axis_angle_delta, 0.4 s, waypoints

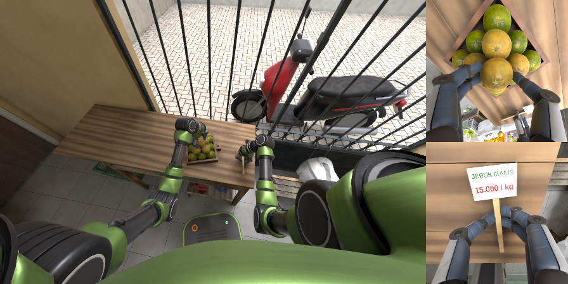R 457 -256 16, 0 0 -100, -23 -97 0, 6, tips 0 -10 144, 12 13 146, -12 13 146. L 573 -2 111, 0 0 -100, 64 -77 0, 50, tips 0 34 145, 12 -33 147, -12 -33 147. Base. Camera 100 -10 845, 53 -8 -84, -15 -99 0

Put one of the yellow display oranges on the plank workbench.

right position: 0.0 0.0 -0.4; rotation: -0.66 0.75 0.03 0.2; gripper: 3.1; thumb: 0.0 -1.8 0.1; index: 0.0 1.6 0.1; middle: 0.0 1.6 0.1
left position: 0.0 0.0 -0.1; rotation: 0.72 0.70 0.03 0.1; gripper: 3.4; thumb: 0.0 -0.7 -0.2; index: 0.0 0.6 -0.2; middle: 0.0 0.5 -0.1
base: 0.0 0.0 0.0
